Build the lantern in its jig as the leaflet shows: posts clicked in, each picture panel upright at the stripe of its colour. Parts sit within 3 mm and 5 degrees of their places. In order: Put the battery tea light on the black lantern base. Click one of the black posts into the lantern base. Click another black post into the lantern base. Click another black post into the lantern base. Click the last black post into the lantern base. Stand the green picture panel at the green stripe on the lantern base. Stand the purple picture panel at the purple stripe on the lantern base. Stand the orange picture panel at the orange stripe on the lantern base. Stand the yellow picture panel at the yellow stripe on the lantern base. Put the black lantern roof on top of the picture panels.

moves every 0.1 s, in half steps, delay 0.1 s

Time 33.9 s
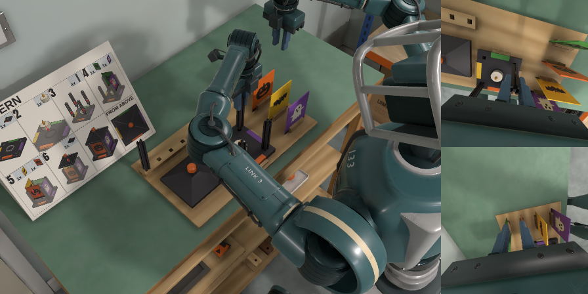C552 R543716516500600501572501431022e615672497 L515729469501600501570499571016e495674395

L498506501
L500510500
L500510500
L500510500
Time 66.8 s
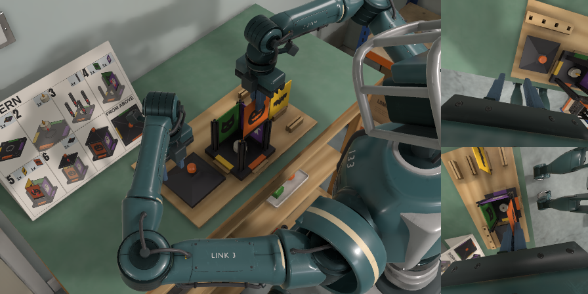C552 R522702442500600501572500430002e586654481 L472716405500600500571499571040e470673331

R501502502
R500506504
R500510504
R501512502
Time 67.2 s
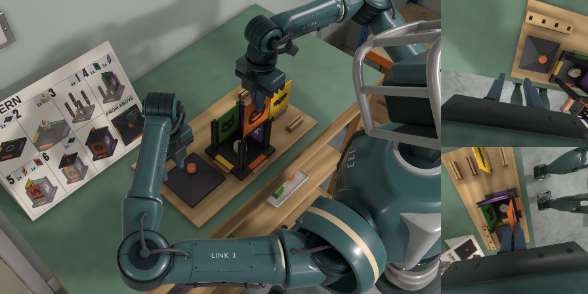C552 R523703442500600501572500430002e587655481 L472716405500600500571499571040e470673331

R500512500
R500510500
R500508500
hold
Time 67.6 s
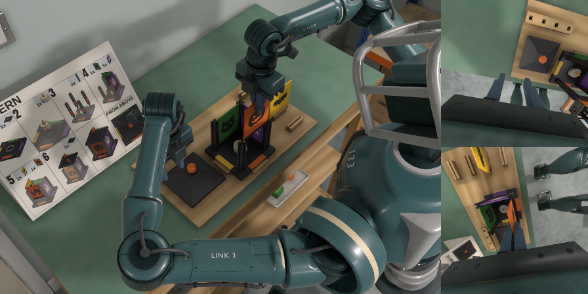C552 R523705443500600501572500430002e587656482 L472716405500600500571499571040e470673331

hold
hold
R500528500
R498558501
R498580501
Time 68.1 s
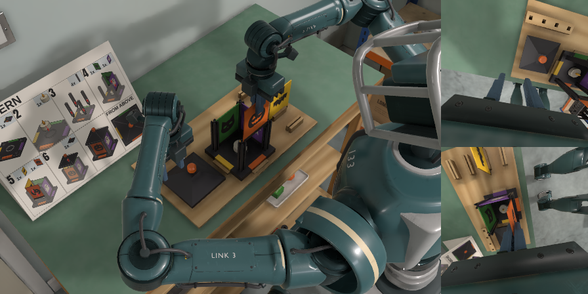C552 R523707442500600501572501430002e586657482 L472716405500600501571499571040e470673331

R498586501
R500584500
R500576500e494532506
R498554501e498520504
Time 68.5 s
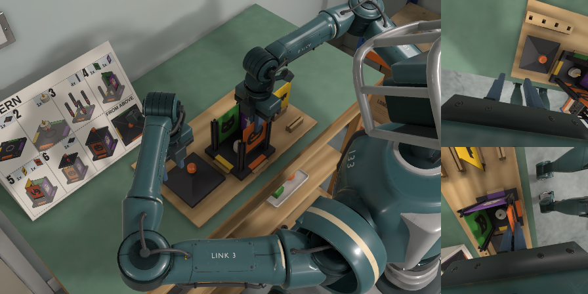C552 R523725442501600501572500430002e585666484 L472716405500600501571499571040e470673330

R498532501e499512503
R498516501
hold
hold
